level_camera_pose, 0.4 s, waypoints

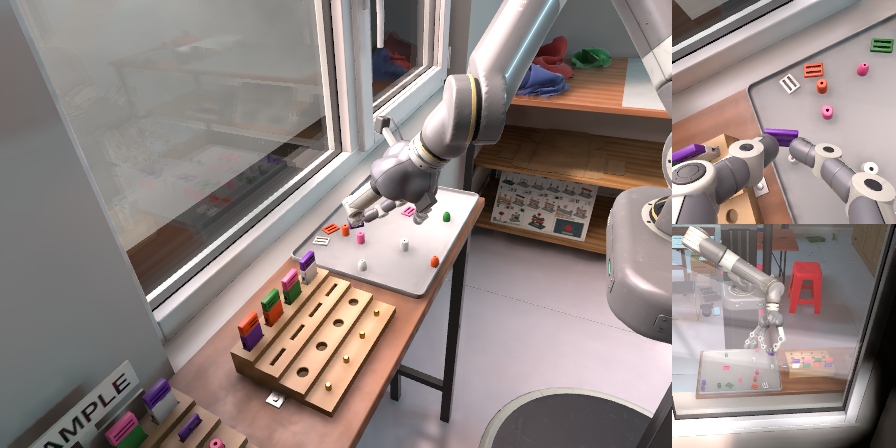R 16 429 657, -51 78 36, 79 25 57, 9, tips 0 -17 176, 30 114 165, 0 15 178, -30 114 165. Camera 552, -5 56 83, 100 8 0
R504607414449578536579525557009t500500500i500500500m500500500r500500500

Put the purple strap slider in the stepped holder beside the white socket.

R496612396429554545558510581000t500502499m500497498
